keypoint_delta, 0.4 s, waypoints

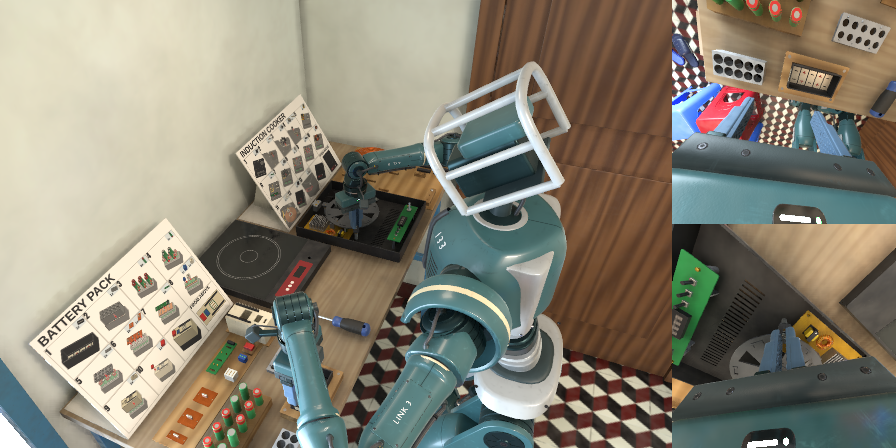R 19 985 1194, 0 100 0, -88 0 -47, 8. L -103 885 587, 0 100 1, 40 -1 91, 80. Base. Camera 1856, -3 64 77, 100 4 0

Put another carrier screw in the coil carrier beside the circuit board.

R500509499493501497507501504 L500500500
